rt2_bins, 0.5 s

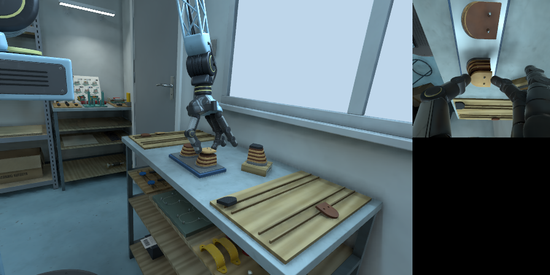R 567 -47 86, 1 -22 -98, 100 0 1, 43, tips 0 -35 175, 30 100 174, 0 31 178, -30 105 172. Base. Camera 134 -631 307, 57 78 -25, 81 -58 7

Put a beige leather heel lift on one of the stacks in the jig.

0 128 128 124 128 128 128 209 128 128 128 128 128 128 128 128 128 128 128 128 128 128 128
